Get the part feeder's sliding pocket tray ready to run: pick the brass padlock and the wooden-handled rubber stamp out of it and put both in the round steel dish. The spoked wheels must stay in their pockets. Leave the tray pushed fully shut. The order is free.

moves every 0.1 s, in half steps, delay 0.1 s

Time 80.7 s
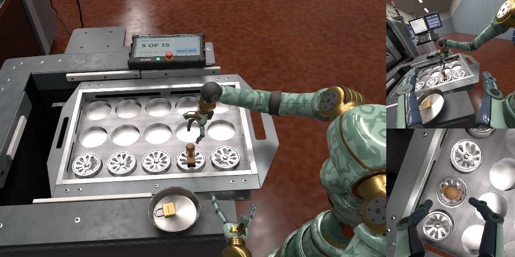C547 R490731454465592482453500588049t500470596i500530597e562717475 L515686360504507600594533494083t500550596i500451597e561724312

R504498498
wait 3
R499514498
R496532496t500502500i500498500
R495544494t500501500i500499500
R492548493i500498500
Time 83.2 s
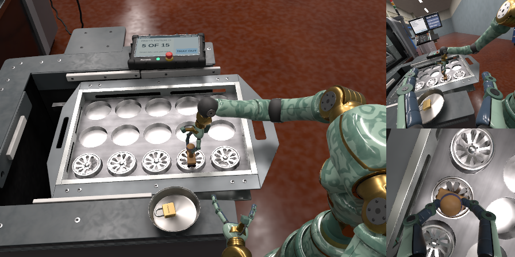C547 R488745452465592482454500589025t500482596i500518596e563722471 L515686360504507600594533494083t500550596i500451597e561724312

Rt500516494i500477491
Rt500510497i500485495
Rt500508498i500488497
R502496499
R502482499
R502462499i500487496
R503438501
R503420496
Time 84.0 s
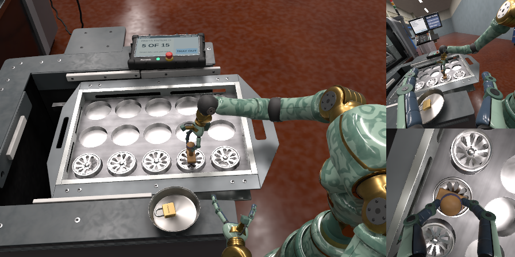C547 R488741452465592482454500589026t500481596i500519597e562721472 L515686360504507600594533494083t500550596i500451597e561724312

R501410479500496500500
R500414460500494500500
R498436434500492500500e454472480
R496458411500490500500e454474476
R496476402500488500500e457476472
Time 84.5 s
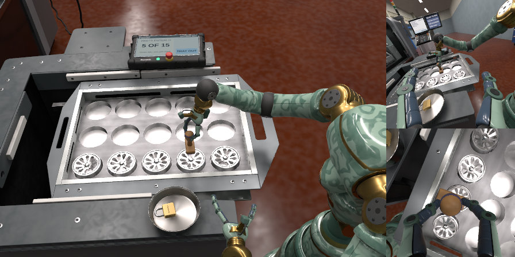C547 R487720443466592480450500587026t500481596i500518597e553713470 L515686360504507600594533494083t500550596i500451597e561724312

R496486397498488501500e458484461
R496490399498488501500
R496490397500486500500
R496490397500486500500
R496490399500488500500
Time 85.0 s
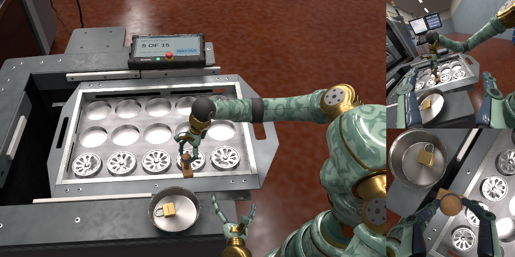C547 R485716415468592476440500580026t500481596i500518597e541710458 L515686360504507600594533494083t500550596i500451597e561724312

R498490407500490500500
R499490418500490500500
R498492438498492501500
R500494460498494501500
R502498481
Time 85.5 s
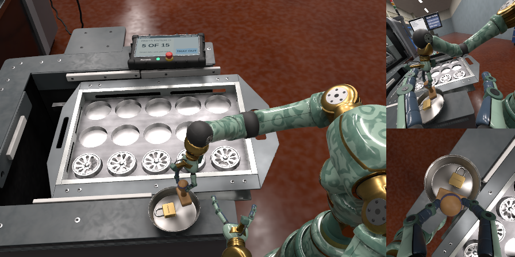C547 R483714392471592473433500574026t500481596i500518597e534707442 L515686360504507600594533494083t500550596i500451597e561724312

R503498496
hold
hold
hold
hold
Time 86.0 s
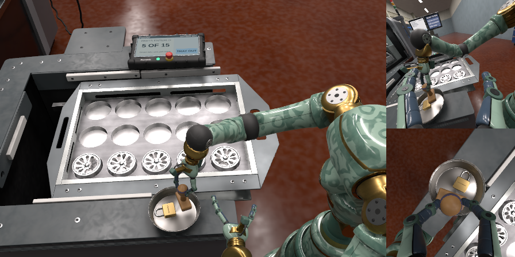C547 R483714389471592472432500573026t500481596i500518597e533707440 L515686360504507600594533494083t500550596i500451597e561724312

R502498504
hold
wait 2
R504514503
R502530504
R501542502
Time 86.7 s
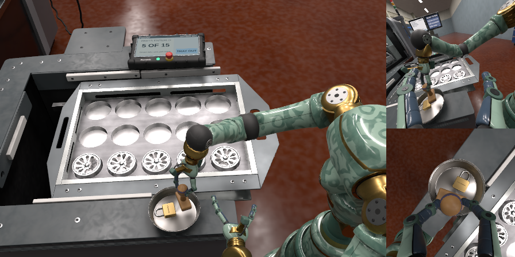C547 R483715389471592472432501573026t500481596i500518597e534708440 L515686360504507600594533494083t500550596i500451597e561724312

R501548502
R501540502500502500500
R501526502t500507498i500490497
R503512501t500502499i500497499
Rt500499500i500501500
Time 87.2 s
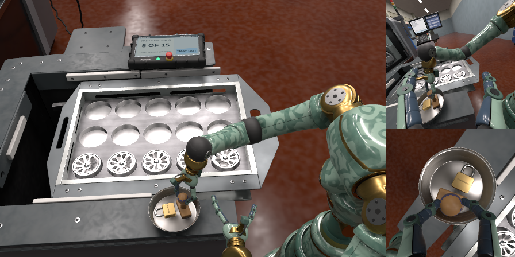C547 R483726389471592473432501574026t500481596i500519597e537713441 L515686360504507600594533494083t500550596i500451597e561724312

R503500501t500497500i500503500
Rt500495500i500505500
Rt500492500i500508500
Rt500494500i500506500
hold
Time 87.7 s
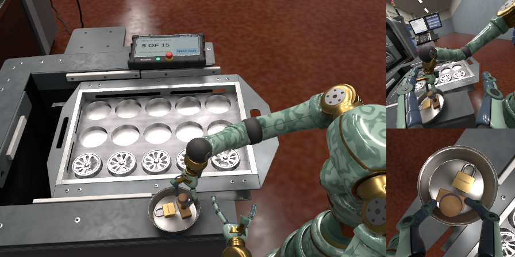C547 R483726389471592473432500574040t500474596i500525597e537713441 L515686360504507600594533494083t500550596i500451597e561724312

hold
hold
R503478501
R504460504
R517452525502504499500
R531456549504510498500e503486541
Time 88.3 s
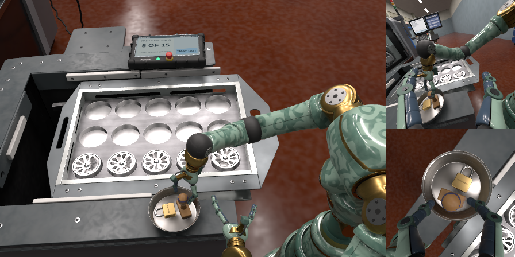C547 R484721390471592473433500574044t500472596i500527597e536711441 L515686360504507600594533494083t500550596i500451597e561724312

R545482572504516500500e518498567
R555508587504518500500
R559522591505518497500
R561526590505520497500
R561526590506520499500
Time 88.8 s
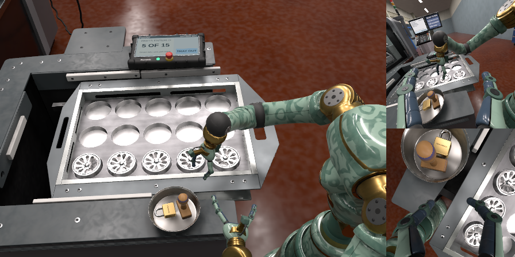C547 R497721411468593482445498583044t500472596i500527597e543713458 L515686360504507600594533494083t500550596i500451597e561724312

R561526590506520499500
R561526590506520499500
R560526589505518497500
R560526589505518497500
R560524589506520499500
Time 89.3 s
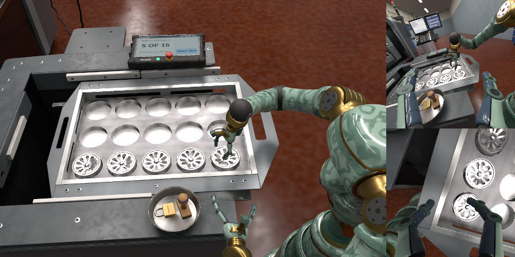C547 R513728436467594493461494592044t500472596i500527597e564714479 L515686360504507600594533494083t500550596i500451597e561724312

R555520578506518499500e585440563
R548518565504514498500e573432548
R545518558504512498500e571458530
R546518560504512500500e580512503
R549518567504514500500e590544484
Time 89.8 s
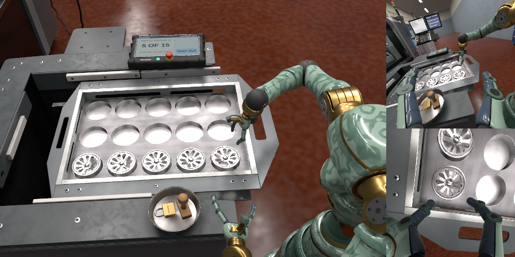C547 R527734456468595502474490596044t500472596i500527597e588700494 L515686360504507600594533494083t500550596i500451597e561724312

R556520577505518497500
R562522583505520497500
R565522586506520499500
R566524588506518499500
R561528581506516499500
